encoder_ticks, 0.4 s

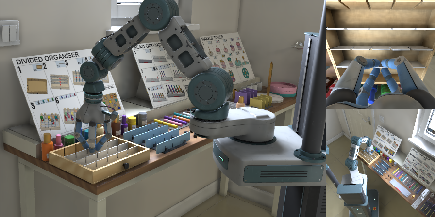R joints -19 47 32 107 1 39 -28, 561 -133 47, 2 -3 -100, 100 -1 2, 13, tips 0 -16 156, 16 0 157, 0 16 157, -16 0 157. Torso joints 589. Base. Camera 512 1222 589, -13 -95 -29, -99 12 5
1829,2584,2418,3267,2060,2488,1730,13,0,-16,156,16,0,157,0,16,157,-16,0,157,589,0,0,2048

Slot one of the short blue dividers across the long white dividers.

1829,2584,2405,3268,2060,2499,1729,18,0,-18,157,18,0,158,0,18,157,-18,0,157,589,0,0,2048
